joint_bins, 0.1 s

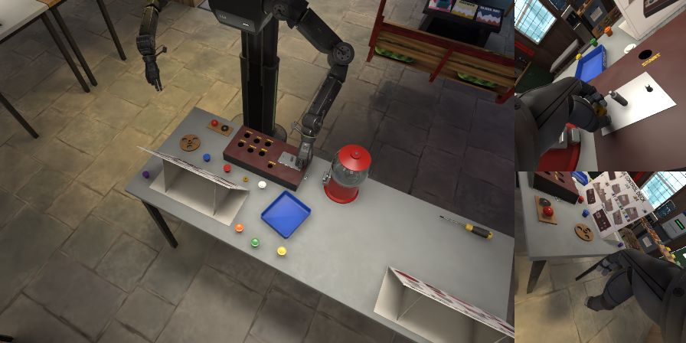R joints -12 63 -12 115 66 -45 -18, 396 -297 953, 0 0 -100, 76 65 0, 50, tips 13 8 104, 20 71 106, 5 71 105, -8 34 56, -18 33 50. L joints 0 68 -31 83 44 -25 35, 437 499 874, 0 0 -100, -98 -19 0, 16, tips 14 -26 104, 19 -53 105, 5 -57 105, -8 -34 54, -18 -33 49. Torso joints 881. Base. Camera 1252 720 2090, -47 -25 -84, -47 88 0

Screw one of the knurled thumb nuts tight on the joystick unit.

128 128 128 128 128 128 128 159 128 128 128 128 128 128 128 128 128 128 128 128 128 128 128 131 128 127 122 181 126 62 2 128 127 128 128 128 128 128 128 128 128 128 128 128 128 128 128 128 128 128
